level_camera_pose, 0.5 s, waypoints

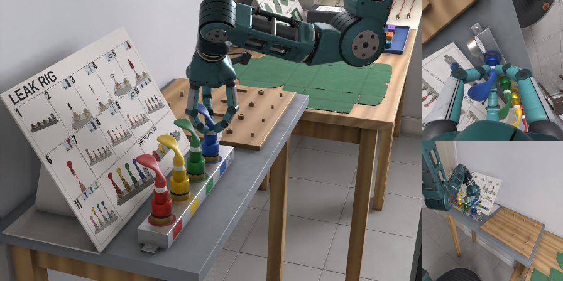R -3 511 1140, 0 100 0, 18 0 -98, 11, tips 0 -13 151, 11 6 152, -14 8 151. Base. Camera 605, 0 43 90, 100 0 0
R499628535500600500518500402011t500500500i500500500m500500500 B500500500

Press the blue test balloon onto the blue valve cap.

R499628535500600500519500402014t500498500i501500500m499500500
